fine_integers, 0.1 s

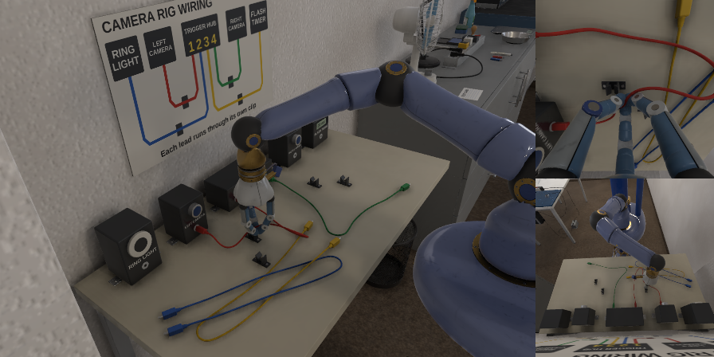R 580 155 828, 0 0 -100, -86 50 0, 0, tips 0 -5 148, 5 4 148, -5 4 148. Base. Camera 72 730 1456, 53 -66 -54, -80 -60 -5
57968,15525,82830,15653,-27191,-42,0,0,-503,14752,492,378,14794,-455,405,14849,0,0,0

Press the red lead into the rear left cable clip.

59305,15128,82793,19392,-24651,-39,3531,0,1956,13175,-2474,-1446,12316,2509,-1422,12272,6,-1,1
